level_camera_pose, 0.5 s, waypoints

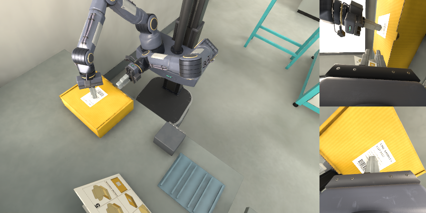R -246 824 556, 8 97 -23, -94 0 -34, 0. L -121 785 604, -64 18 -75, 12 98 13, 19. Base. Camera 927, 9 84 53, 99 -11 0
R439706389508597477406500466000 L470696401436518425512598513019 B500500500

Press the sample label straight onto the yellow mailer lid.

R445706396509597478407500465000 L470696401436517425512599512019
